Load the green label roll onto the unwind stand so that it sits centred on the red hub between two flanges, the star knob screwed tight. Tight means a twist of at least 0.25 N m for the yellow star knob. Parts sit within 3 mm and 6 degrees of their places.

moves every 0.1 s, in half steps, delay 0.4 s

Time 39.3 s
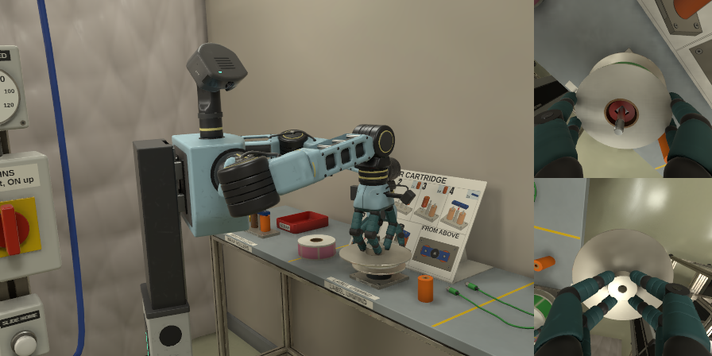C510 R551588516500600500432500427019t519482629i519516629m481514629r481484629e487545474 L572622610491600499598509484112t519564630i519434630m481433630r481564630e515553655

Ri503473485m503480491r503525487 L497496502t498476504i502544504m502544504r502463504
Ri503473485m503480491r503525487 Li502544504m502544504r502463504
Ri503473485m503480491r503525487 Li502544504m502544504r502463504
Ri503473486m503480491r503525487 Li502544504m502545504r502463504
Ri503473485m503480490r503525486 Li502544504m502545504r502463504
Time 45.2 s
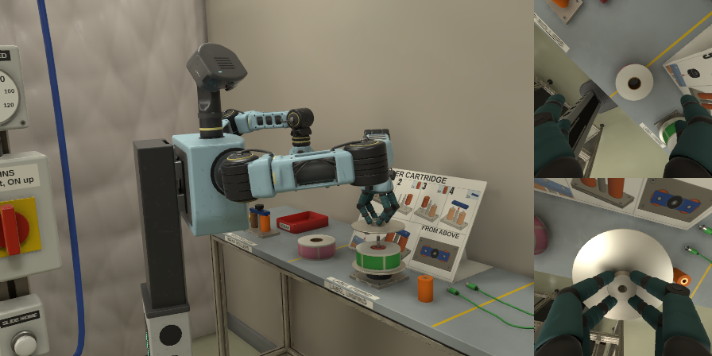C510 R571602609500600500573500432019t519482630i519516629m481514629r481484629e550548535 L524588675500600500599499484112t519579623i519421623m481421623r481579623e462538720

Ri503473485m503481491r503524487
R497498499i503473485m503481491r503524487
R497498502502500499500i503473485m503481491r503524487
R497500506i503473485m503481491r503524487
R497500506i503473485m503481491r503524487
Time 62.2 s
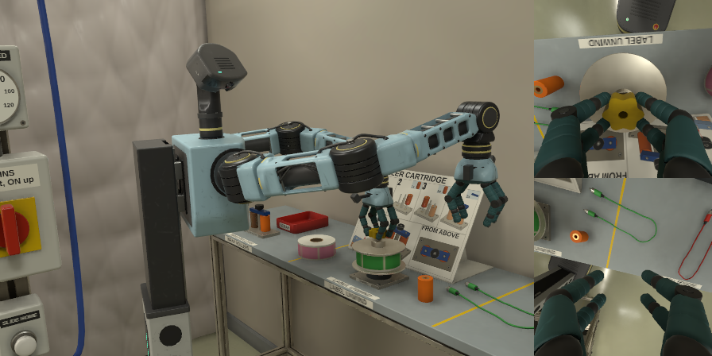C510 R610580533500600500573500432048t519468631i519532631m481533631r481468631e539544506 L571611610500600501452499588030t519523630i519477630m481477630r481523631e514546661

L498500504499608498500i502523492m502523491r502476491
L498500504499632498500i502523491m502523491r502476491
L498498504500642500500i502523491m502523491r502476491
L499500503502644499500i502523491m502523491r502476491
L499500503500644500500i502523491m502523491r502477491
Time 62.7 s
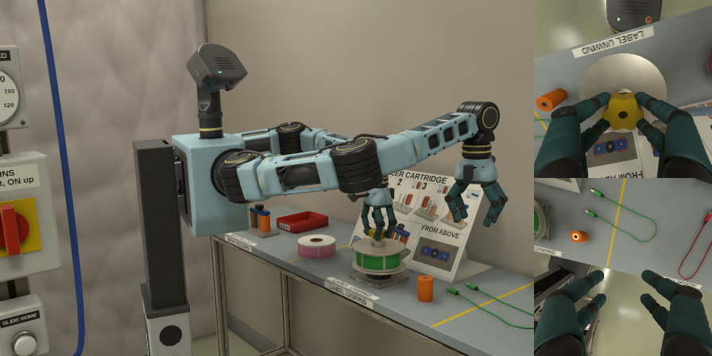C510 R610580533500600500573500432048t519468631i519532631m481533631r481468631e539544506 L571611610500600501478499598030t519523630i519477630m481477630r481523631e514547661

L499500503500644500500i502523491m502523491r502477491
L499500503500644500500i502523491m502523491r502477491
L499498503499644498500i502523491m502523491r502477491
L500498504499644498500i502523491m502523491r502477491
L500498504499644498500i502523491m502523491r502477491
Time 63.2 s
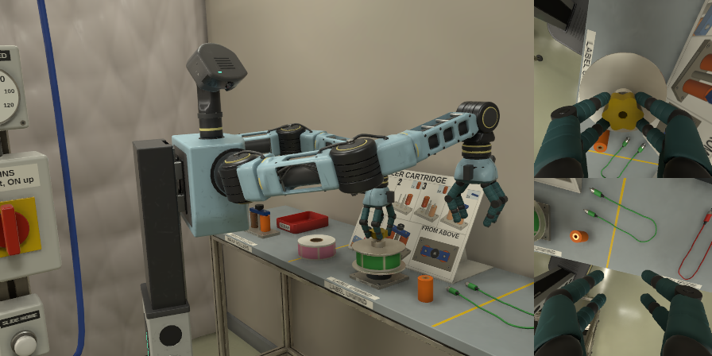C510 R610580533500600500573500432048t519468631i519532631m481533631r481468631e539544506 L572611611500600500574500567030t519523630i519476630m481477630r481523630e515548662

L500498504500642500500i503523491m502524491r503477491
L499500503500642500500i503523491m503524491r503477491
L499498503500642500500i503523491m503524491r503477491
L498498504499644498500i503523491m503524491r503477491
L498498504499644498500i503523491m503524491r503477491
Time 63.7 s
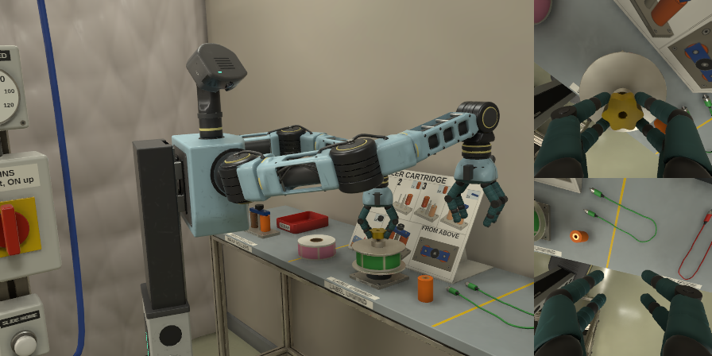C510 R610580533500600500573500432048t519468631i519532631m481533631r481468631e539544506 L572611610500600499594500466030t519522630i519476630m481476630r481523630e515550662

L499498503499644498500i503523491m503524491r503477491
L499498503500644500500i503523492m503523491r503477491
L500498504500644500500i503523492m503523491r503477491
L500500504500644500500i503523492m503523491r503477491
L500500504500644500500i503523492m503523491r503476491
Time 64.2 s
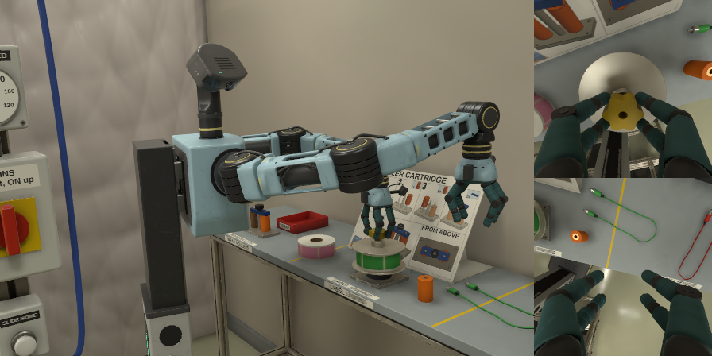C510 R610581533500600500573500432048t519468631i519532631m481533631r481468631e539544506 L572611610500600499515499401030t519523630i519477630m481477630r481523630e515551662

L499500503500644500500i503522492m503523491r503476491
L499500503500644500500t498486495i503522491m503523491r503476491
L498500504500644500500i503522491m503522491r503476490
L498498504500644500500i503522491m503522491r503476490
L500498504500636500500i503522492m503522491r503476491
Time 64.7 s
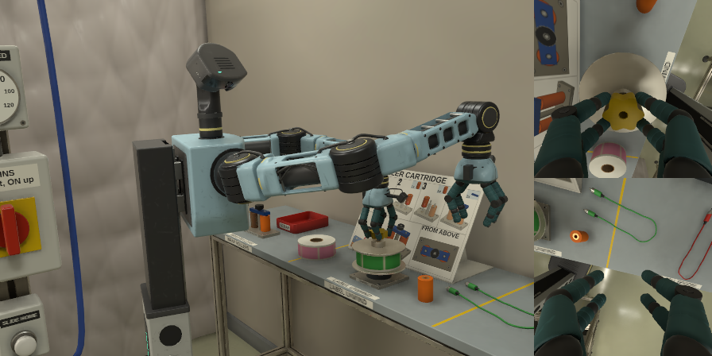C510 R609580533500600500573500432048t519468631i519532631m481533631r481468631e539544506 L571611609499600500420499441030t519523630i519477630m481477630r481524631e515552662

L500498504500596500500i503522492m503523491r503476491
Li503522492m503522491r503476491
Li503522492m503522492r503476491
Li503522492m503522492r503476491
Li503522492m503522492r503476491
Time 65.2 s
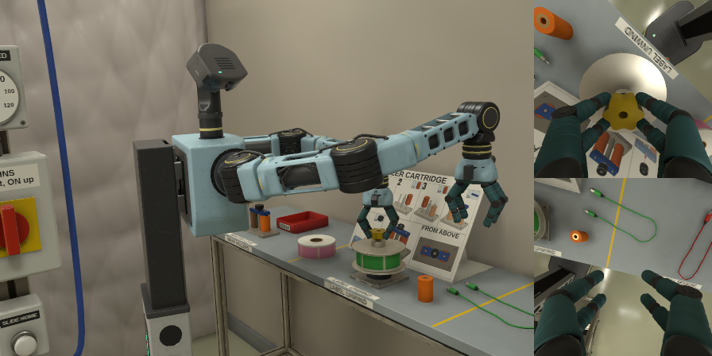C510 R610581533500600500573500432048t519468631i519532631m481533631r481468631e539544506 L571611610499600500408499540030t519523630i519477630m481477630r481524631e515552662

L497498502500500500500i503522492m503522492r503476491
Li503522492m503522492r503476491
Li503522492m503523491r503476491
Li503522492m503523491r503476491
Li503522492m503523491r503476491
L497498502i503522492m503523491r503476491
Li503522492m503523491r503476491
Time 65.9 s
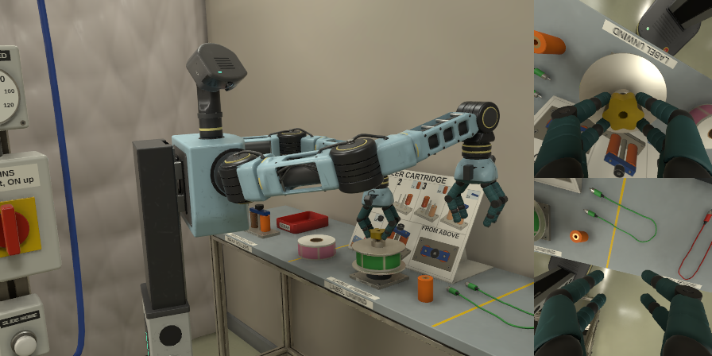C510 R610581533500600500573500432048t519468631i519532631m481533631r481468631e539544506 L571611610499600501414499552030t519523630i519477630m481477630r481523631e515553662

Li503522492m503523491r503476491
Lt499487496i503521492m503522492r503477491
L497498502500498500500t500494498i501510497m501511497r501489497
L498498504500496500500t500501500i500499500m500499500r500501500
L498500504500488500500t500502500i500498500m500498500r500502500
L498500504500478500500t500504500i500496500m500496500r500504500
L498500504500446500500t499509500i500491500m500491500r500509500
L497498502499408498500t499510500i500490500m500491500r500510500
L497498502499376498500t499506500i500493500m500494500r500506500
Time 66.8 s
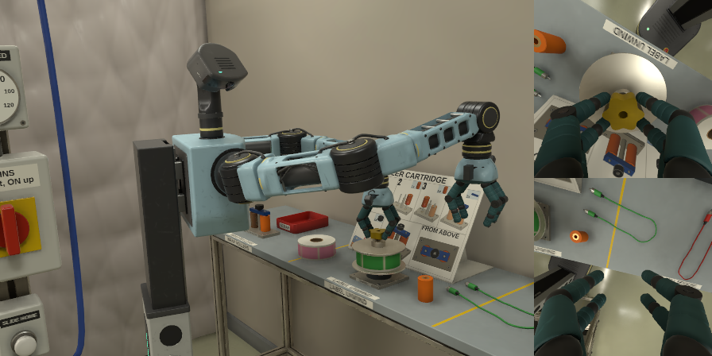C510 R610581533500600500573500432048t519468631i519532631m481533631r481468631e539544506 L571611610499600501414499550033t519525630i519476630m481476630r481525631e515552662

L496498500500362500500i500497500
L496498500500356500500t500499501m500499501
L496498500500356500500
L496498500500356500500
L497500502500356500500
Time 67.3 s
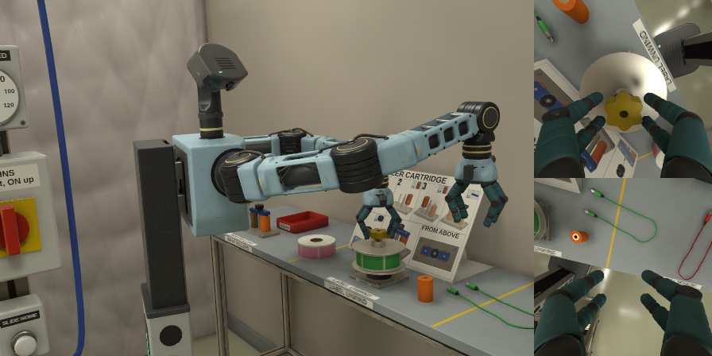C510 R610581533500600500573500432048t519468631i519532631m481533631r481468631e539544506 L571611610499600500400499494053t518535630i519466631m481467630r481534631e515552662

L497500502500356500500
L497500502502356499500
L495498503502356499500
L495498503500354500500
L497498502499354498500
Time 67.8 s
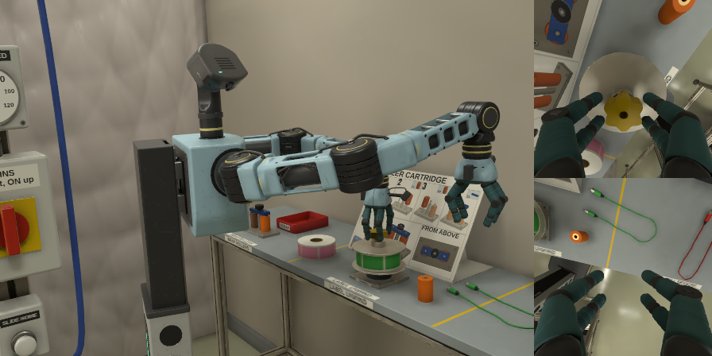C510 R610581533500600500573500432048t519468631i519532631m481533631r481468631e539544506 L572611610499600499459499409052t518534631i519466631m481466631r481534631e515552662

L497500502500356500500
L497500502500356500500
L497498502500356500500
L497498502500356500500
L497498502500356500500
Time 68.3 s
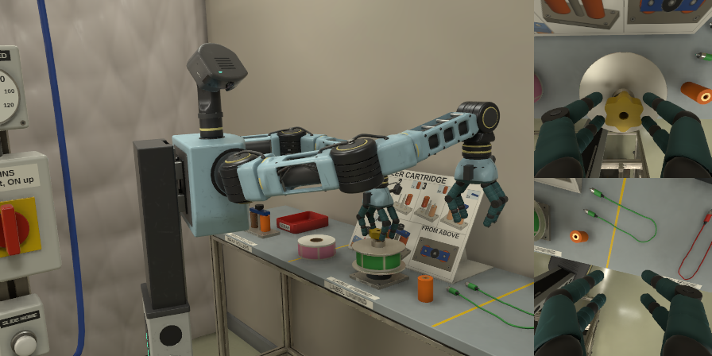C510 R610581533500600500573500432048t519468631i519532631m481533631r481468631e539544506 L572611610500600499562499422052t518534631i519466631m481466631r481534631e515551663

L497498502500356500500
L497498502500356500500
L497498502500356500500
L496498500500354500500
L496498500500354500500
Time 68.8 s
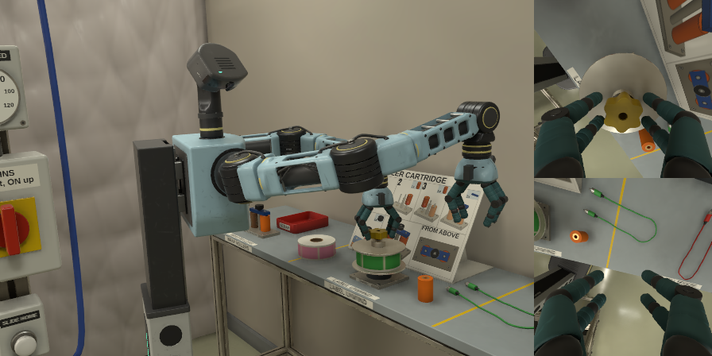C510 R610581533500600500573500432048t519468631i519532631m481533631r481468631e539544506 L572611611501600500598499519052t518534631i519466631m481466631r481534631e515551663

L496500500500356500500
L496500500500386500500
L497500502500434500500
L497498502
hold
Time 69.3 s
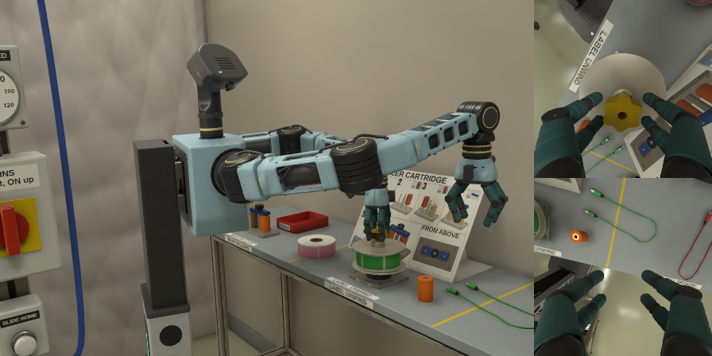C510 R610581533500600500573500432048t519468631i519532631m481533631r481468631e539544506 L571611611501600501528499596052t518534631i519466631m481466631r481534631e515549662

hold
Lt500499500i500501501m500501500r500499501
L497498502500508500500t500488500i500512501m500512500r500488501
L497500502500522500500r500488500
L496500500500562500500t500488500i500512500m500513500r500487500
L496500500500604500500t500497500i500501500m500501500r500494500
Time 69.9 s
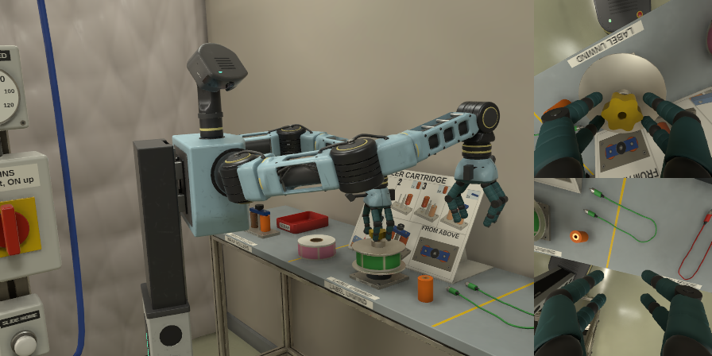C510 R610581533500600500573500432048t519468631i519532631m481533631r481468631e539544506 L571611611500600501488499599052t518534631i519466631m481466631r481534631e515549662

L497498502498632501500t500495498i500507498m500507498r500493498
L497500502498644501500t500489496i500517494m500518494r500483494
L496500500500646500500t500483493i500527489m500528489r500474489
L494498501499648498500t500483493i500528489m500528488r500474489
L494498501500648500500t500483494i500526490
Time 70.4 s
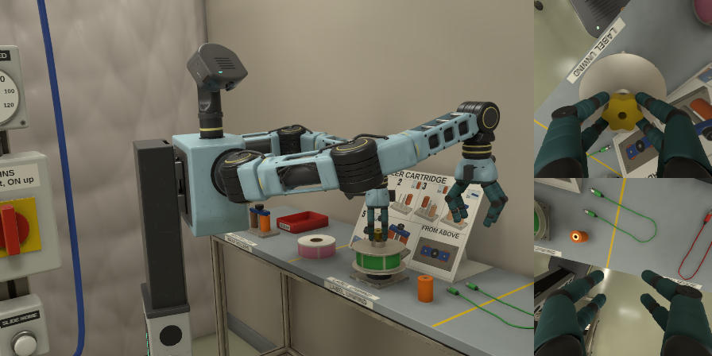C510 R610581533500600500573500432048t519468631i519532631m481533631r481468631e539544506 L571611611500600501530499595034t518524632i519474632m481474632r481525632e515549662

L494498501500648500500m500527489
L494496501500648500500m500526490r500474489
L494496501500648500500
L494496501500648500500
L494496501500646500500
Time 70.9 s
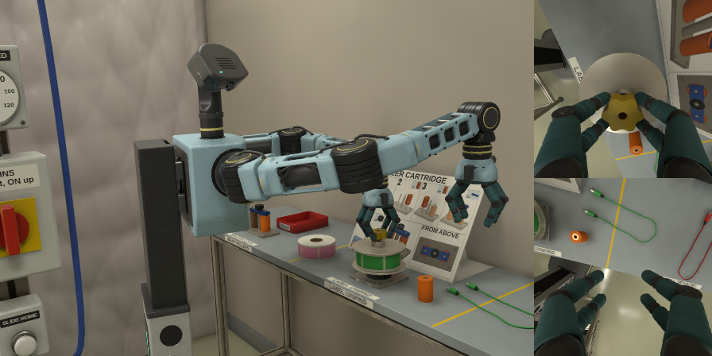C510 R610581533500600500573500432048t519468631i519532631m481533631r481468631e539544506 L572612611500600500599500516029t519522630i519477631m481476631r481523631e515551663

L493496504500646500500
L493496504500648500500
L495496503500648500500
L495498503500648500500
L495496503498646501500
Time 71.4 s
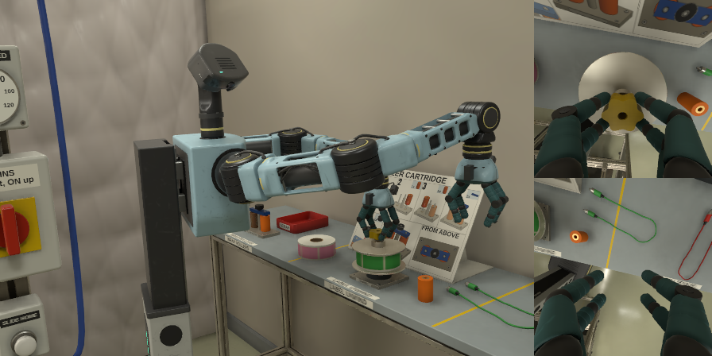C510 R610581533500600500573500432048t519468631i519532631m481533631r481468631e539544506 L572612610500600500558500419029t519522630i519476631m481476631r481523631e515552662

L496496505498646501500
L496496505500648500500
L496496505499648498500
L495496503500648500500
L498496504500646500500
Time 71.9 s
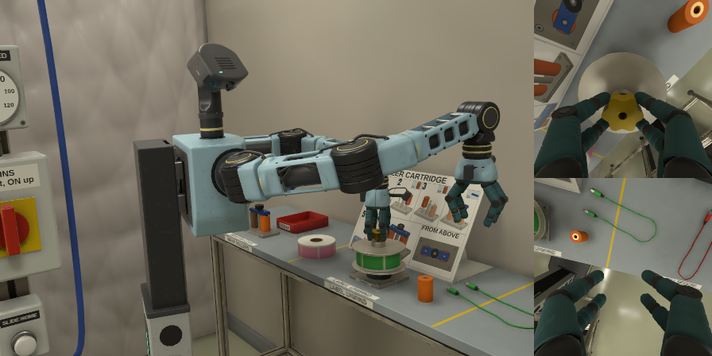C510 R610581533500600500573500432048t519468631i519532631m481533631r481468631e539543506 L571612609499600500453499412029t519522630i519476631m481476631r481523631e515552662

L497496502500648500500
L497496502500640500500
L497496502500598500500
L497496502500550500500
hold
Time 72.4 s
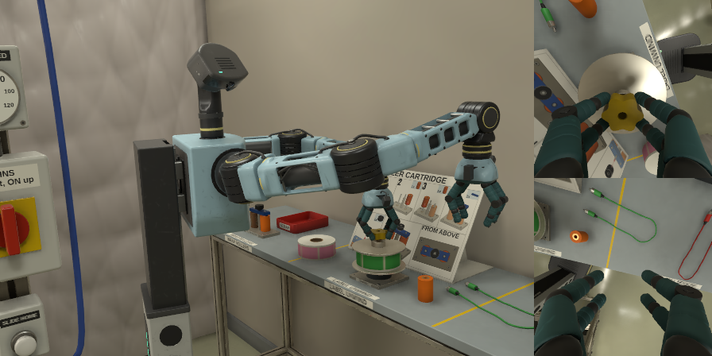C510 R610581533500600500573500432048t519468631i519532631m481533631r481468631e539544506 L571612610499600500400499503029t519522630i519476631m481476631r481523631e515553662

hold
hold
Li501526490m501526490r501474489
Li501526490m501526490r501474489
L497494502i501526490m501526490r501474489
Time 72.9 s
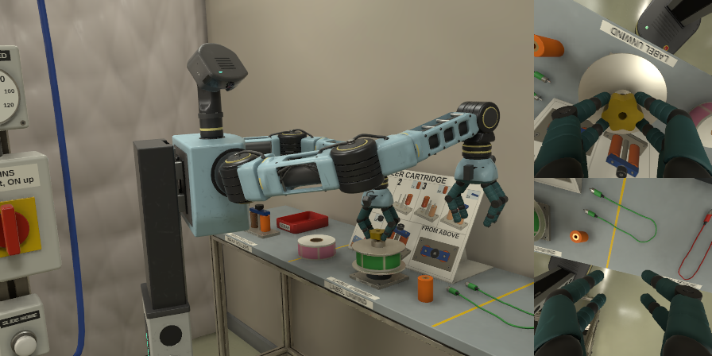C510 R610581533500600500573500432048t519468631i519532631m481533631r481468631e539544506 L571612610499600501416499555029t519522630i519476631m481476631r481523631e515553662

Li501526490m501526490r501474489
Lt499484495i501526490m501526490r501474489
Li502526490m502526490r502474489
Li502526490m502526490r502474489
Li502526490m502526490r502474489
Li502526490m502526490r502474489
Lt499492498i501513496m501514496r501486496
L497494502500496500500t500499500i500499500m500499500r500499500
L497494502500488500500t500502500i500498500m500498500r500502500
L497494502500478500500t500504500i500496500m500496500r500504500
L497496502500452500500t500510500i500491500m500491500r500510500
L497498502500412500500t499511500i500490500m500491500r500510500
L497500502500380500500t499507500i500494500m500495500r500507500
L497500502500362500500i500498500r500502500
L497498502500356500500
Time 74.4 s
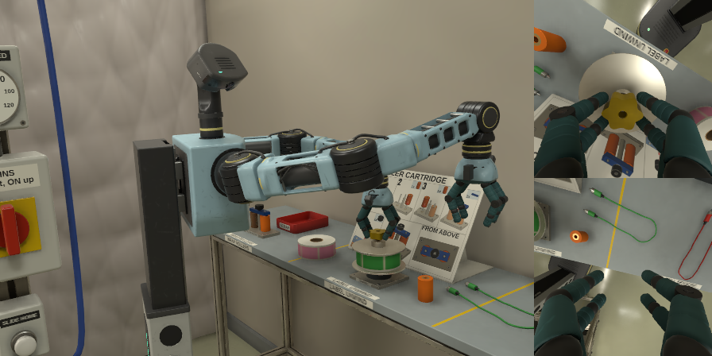C510 R610580533500600500573500432048t519468631i519532631m481533631r481468631e539544506 L571611610499600501412499547037t519526631i519473631m481472631r481527631e515553662

L497498502502356499500
L497498502502356499500
L497500502501356497500
L497500502499356498500
L497500502499356498500
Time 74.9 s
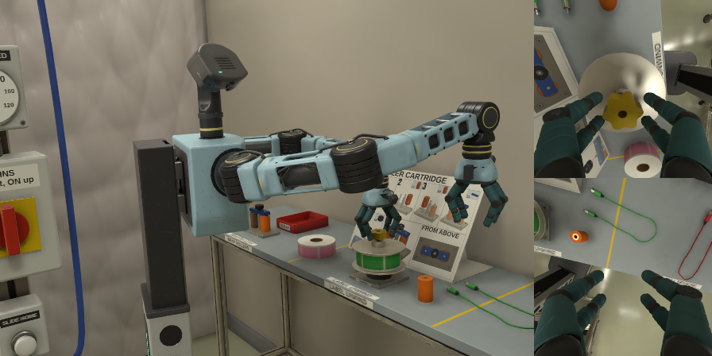C510 R610581533500600500573500432048t519468631i519532631m481533631r481468631e539544506 L571611610499600500409499458053t518535631i519466631m481466631r481534631e515553662

L497500502500354500500
L495500503500354500500
L495498503500356500500
L497498502500356500500e500490496
L497498502500356500500
